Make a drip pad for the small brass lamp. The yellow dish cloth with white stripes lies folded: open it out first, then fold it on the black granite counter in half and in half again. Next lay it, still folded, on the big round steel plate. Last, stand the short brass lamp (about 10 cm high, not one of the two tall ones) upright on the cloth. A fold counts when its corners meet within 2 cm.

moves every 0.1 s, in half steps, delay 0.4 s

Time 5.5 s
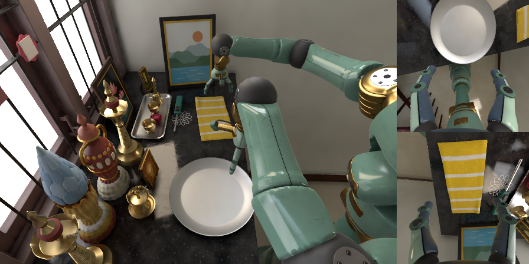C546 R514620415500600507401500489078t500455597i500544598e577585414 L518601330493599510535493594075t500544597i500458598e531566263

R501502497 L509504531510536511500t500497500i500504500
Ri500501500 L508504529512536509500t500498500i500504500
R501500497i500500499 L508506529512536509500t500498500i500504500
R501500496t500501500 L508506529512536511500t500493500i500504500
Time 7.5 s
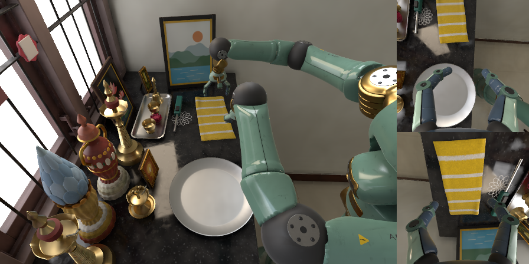C546 R512623415499600507401500489067t500461597i500538597e576586414 L523606362503585553600499495039t500530597i500481597e530580277

R503498497 Lt500499500i500496501
Lt500498500i500497500
L504498494
L506496494i500499500
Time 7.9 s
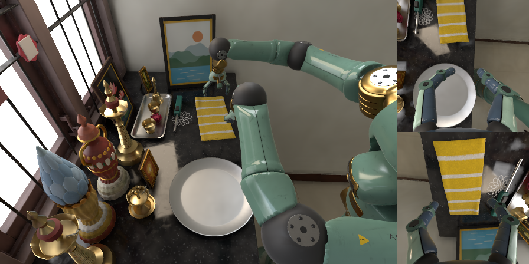C546 R512623415499600507401500489067t500461597i500538597e576586414 L523606362503585553600500496029t500524597i500484596e530580277

hold
hold
hold
R503500497 L503502497
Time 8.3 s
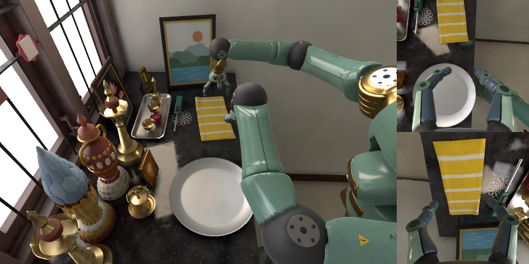C546 R512623415499600507401500489067t500461597i500538597e576586414 L523606362503585553600500496030t500521597i500480597e530580277

R503510497e494522496 L503512497e499512503
R503526497e492544494 L503526497e499528503
R503540497e492556494 L501540497e499540503
R503548497e494556496 L501548497e499544503
R501544497e494552496 L503544497e499544503
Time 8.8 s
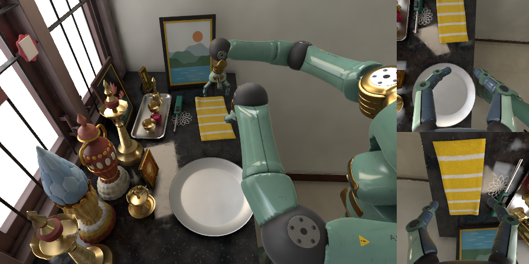C546 R512623415499600507401500489067t500461597i500538597e576587414 L523607362503585553600500496030t500521597i500480597e530580276

R503536497e492548496 L503536497e499540503
R504534499e493546498 L503534497e499538503
R504538499e492550496 L503540497e497542503
R503538497e492550496 L503540497e497542503
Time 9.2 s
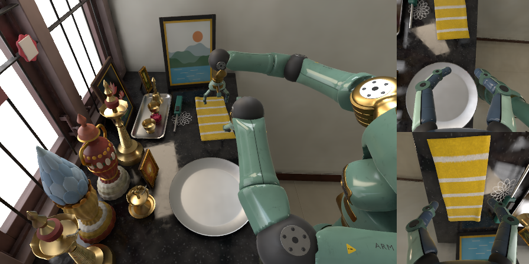C546 R512633415499600507401500489067t500461597i500538597e576597413 L523616362503585553600500496030t500521597i500480597e530587276

R503536497e492550496 L503538497e497540503
R503532497e492550496 L503532497e497538503
R503522497e490544497 L503520497e498532505
Re492526496
